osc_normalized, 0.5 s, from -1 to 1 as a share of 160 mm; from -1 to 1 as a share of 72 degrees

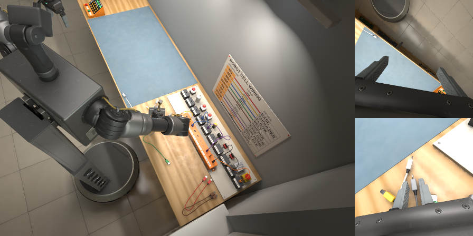R 502 -149 17, 58 42 -70, 59 -81 -1, 23. L 368 436 513, 0 0 -100, 0 100 0, 110. Base. Camera -103 -585 1360, 42 18 -89, 59 -80 11

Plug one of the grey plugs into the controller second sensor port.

[-0.002, -0.005, 0.004, 0.000, 0.000, 0.000, 1.00, 0.000, 0.000, 0.000, 0.000, 0.000, 0.000, -1.00, 0.000, 0.000, 0.000]
